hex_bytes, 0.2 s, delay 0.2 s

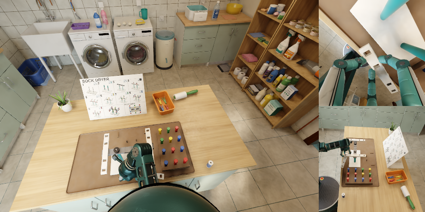R -134 794 218, -1 100 2, 89 0 46, 32, tips 0 -23 151, 23 13 152, -20 12 151. Base. Head 5 49. Camera 1735, 0 75 66, 100 0 0

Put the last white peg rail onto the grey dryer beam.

8787EC5F881882AA6DE22800800800800800800800800800800800800800800
